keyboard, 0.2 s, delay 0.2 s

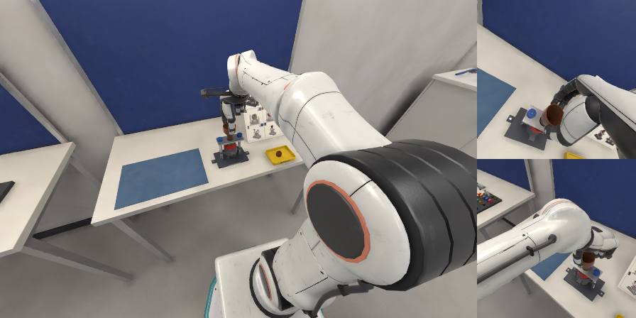R -38 399 590, 0 100 0, -25 0 97, 50, tips 23 29 177, 34 100 178, 9 100 178, -14 60 80, -31 59 72. Camera 592, 0 72 70, 100 0 0

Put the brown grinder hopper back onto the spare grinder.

> f1 x15
